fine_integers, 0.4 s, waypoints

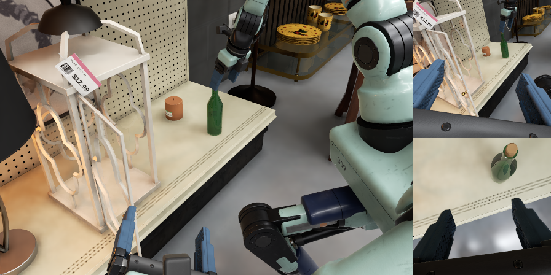R 160 -592 258, 22 -30 -93, -81 -59 0, 74. L 375 85 381, -11 -99 -7, -90 13 -41, 94. Camera 374 407 755, -13 -81 -57, -99 16 1
16012,-59244,25821,26108,-13226,5000,7400,37513,8506,38124,9207,-16037,13937,9400

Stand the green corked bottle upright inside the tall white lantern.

13670,-65098,20717,23872,-12175,8925,7006,37502,8503,38116,9209,-16042,13935,9400
